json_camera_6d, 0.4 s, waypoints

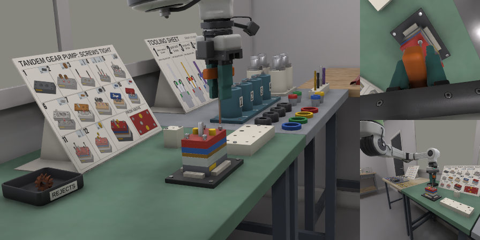R 87 -58 996, 6 98 21, 61 13 -78, 21. Base. Camera 1169, -6 -98 -21
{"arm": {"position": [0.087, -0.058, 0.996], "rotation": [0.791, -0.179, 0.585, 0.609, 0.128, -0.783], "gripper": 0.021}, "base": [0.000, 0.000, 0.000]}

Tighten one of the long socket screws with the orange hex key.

{"arm": {"position": [0.088, -0.047, 0.999], "rotation": [0.860, -0.160, 0.485, 0.507, 0.150, -0.849], "gripper": 0.000}, "base": [0.000, 0.000, 0.000]}
